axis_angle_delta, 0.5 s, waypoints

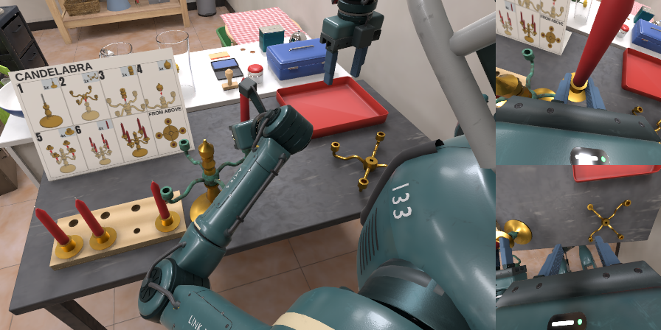R 390 -279 297, 0 0 -100, -34 -94 0, 60. L 481 -72 214, 77 -27 -58, -34 -94 0, 27. Base. Camera 91 284 635, 52 -48 -71, -70 -72 -3

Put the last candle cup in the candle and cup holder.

right position: 0.0 0.0 0.0
left position: -4.2 2.4 2.1; rotation: -0.04 -0.03 -1.00 2.1; gripper: 0.0
